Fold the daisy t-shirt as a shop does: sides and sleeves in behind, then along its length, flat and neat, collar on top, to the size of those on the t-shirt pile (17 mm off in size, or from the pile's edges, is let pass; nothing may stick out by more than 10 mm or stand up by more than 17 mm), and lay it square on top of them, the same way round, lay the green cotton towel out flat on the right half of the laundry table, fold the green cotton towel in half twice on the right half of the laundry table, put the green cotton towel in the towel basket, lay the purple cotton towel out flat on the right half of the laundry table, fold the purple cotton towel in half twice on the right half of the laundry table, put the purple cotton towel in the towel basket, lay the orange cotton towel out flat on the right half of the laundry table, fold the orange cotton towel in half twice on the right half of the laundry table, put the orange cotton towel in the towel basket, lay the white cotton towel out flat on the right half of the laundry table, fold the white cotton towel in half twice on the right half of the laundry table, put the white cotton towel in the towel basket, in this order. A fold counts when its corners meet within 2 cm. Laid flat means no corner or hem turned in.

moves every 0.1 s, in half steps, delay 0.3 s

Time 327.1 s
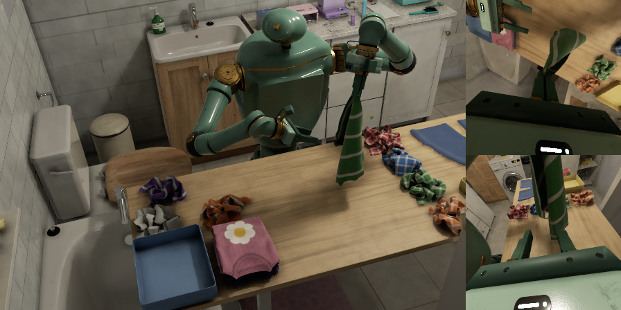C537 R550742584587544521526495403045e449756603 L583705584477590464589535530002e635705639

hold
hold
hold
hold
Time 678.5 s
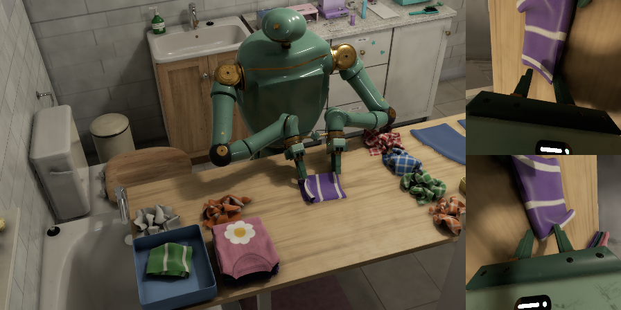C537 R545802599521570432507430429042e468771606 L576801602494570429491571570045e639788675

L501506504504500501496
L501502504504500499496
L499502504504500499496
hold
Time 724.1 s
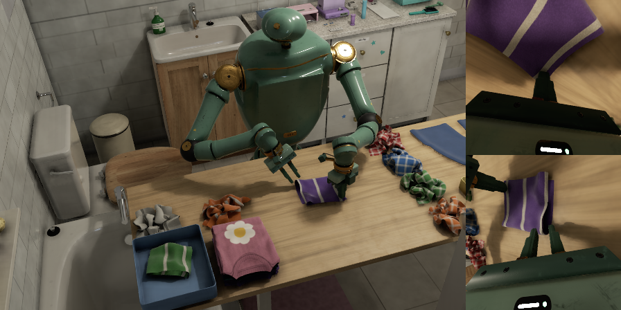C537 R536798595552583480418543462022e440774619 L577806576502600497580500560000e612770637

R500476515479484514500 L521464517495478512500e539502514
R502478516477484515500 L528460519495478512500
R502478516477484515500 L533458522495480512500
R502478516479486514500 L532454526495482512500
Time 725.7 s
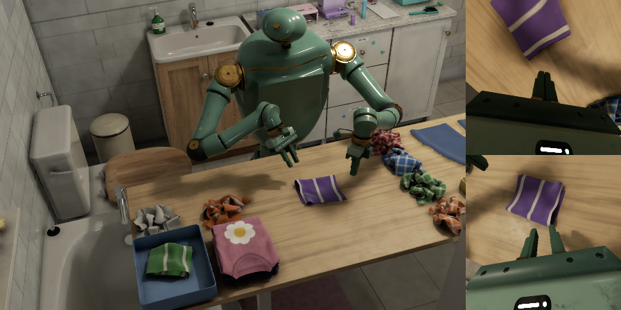C537 R536786602541584464424509435028e448767609 L587787585487598488557517581016e634765644

R524504504486476523500 L517480518493482506500
R524506504483476521500 L517478516493482506500
R520506505483476521500 L517478516493482506500e520498519
R516506506485476521500 L516476514493480506500e520498519
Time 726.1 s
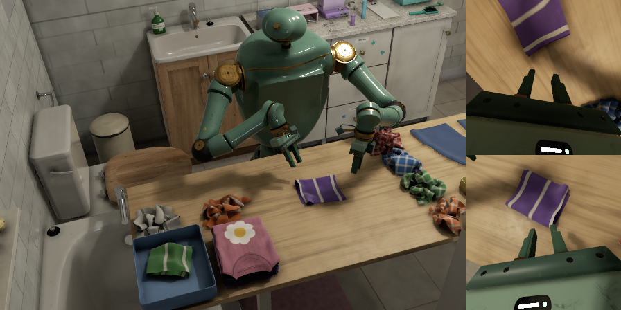C537 R539787603536586463433496426028e454765606 L590784587485597482548522585034e638764647

R516508504485478521500 L513476515493480506500e519494517
R518510503485478521500 L511476516493482506500e521492517
R518512503486476523500 L512476520493482506500e522492519
R519512503488476524500 L512474521491480507500
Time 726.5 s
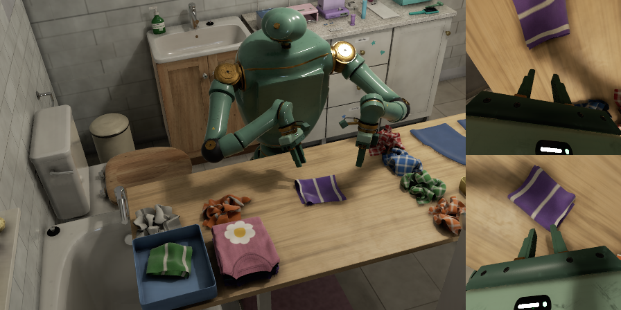C537 R543788603529586459450477417028e463763602 L594779590484595475534529589034e643764651

R519514501488478524500 L514472521489478505500
R520514498488478524500 L517472522488478503500
R521516500491478525500e541498499 L515470523489478505500
R519518501491478525500e542502501 L513468523489478505500
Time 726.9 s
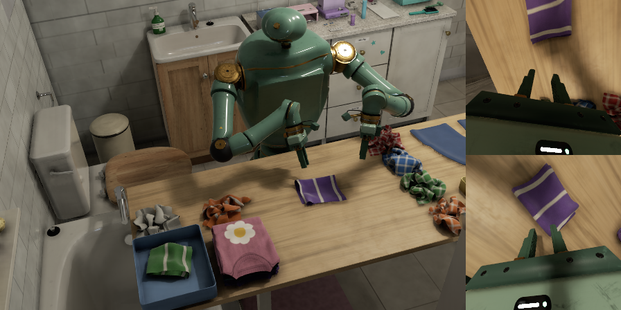C537 R547791604522586455470462413028e471762600 L597774594484593467519536591034e648762656

R516522500491478525500e538502502 L510468522488478503500
R515524500492480523500 L508470521490478503500
R511518501493484519500 L507476517492482502500
R506510500495490512500e516488498 L503484512495490504500
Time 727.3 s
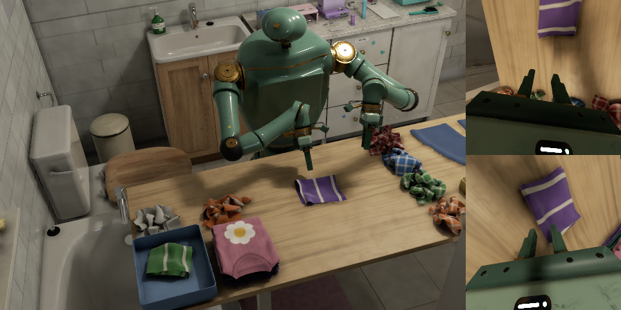C537 R552795603512586450496451413028e482761600 L600767599488589455501545589034e655758661

L502492506496496501500
hold
R499500502500500500500
hold
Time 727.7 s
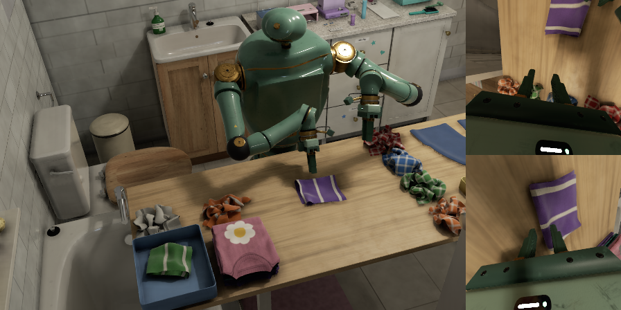C537 R554798603507585448510447416028e486760600 L601763602491586450490550586034e657755663

hold
R499500498
R499504496
R500506494
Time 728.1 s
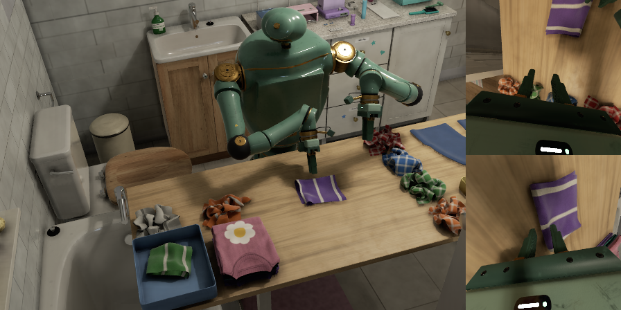C537 R554799603507585448511447416028e486760600 L602763602492586449490550586034e657755663

R500508494
R500510494
R500512494
R502510493
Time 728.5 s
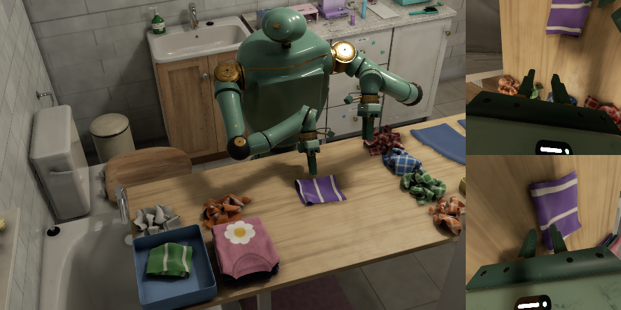C537 R554800602507585448511447416028e486760600 L602763602492586449490550586034e657755663

R502510493
R502508493
R500506494
hold
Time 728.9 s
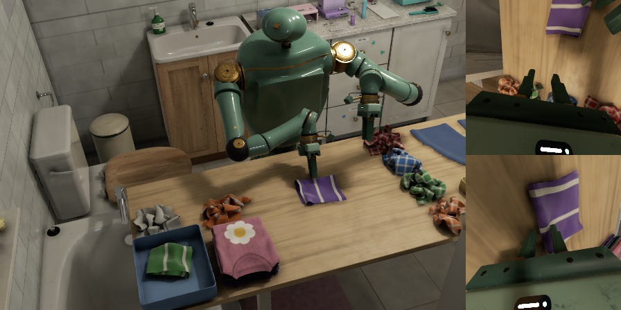C537 R555802601507585448511447416028e485763601 L602763602492586449490550586034e657755663

R500500500
hold
hold
R501500502500500500497
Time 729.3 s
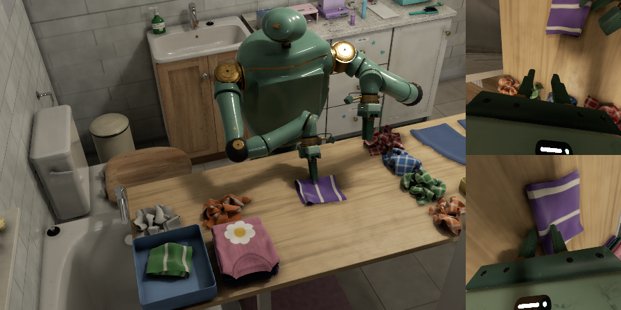C537 R555804599507585448511447416028e484764601 L602763602492586449490550586034e657755663

R501500502500500500496
R499500502500500500497
hold
R500500500500500500497
hold
R500498500500500500497
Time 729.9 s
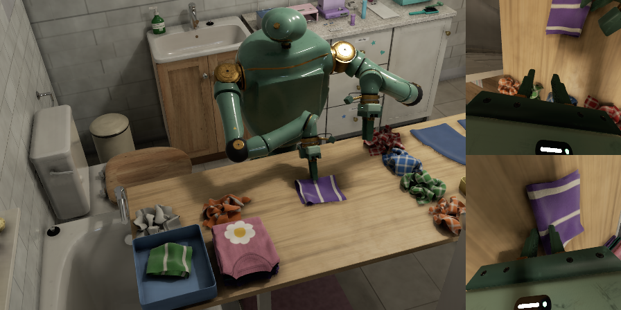C537 R555804599507585448511447416022e484764602 L602763602492586449490550586034e657755663

hold
R498498501500500500497
hold
R501500502500500500497
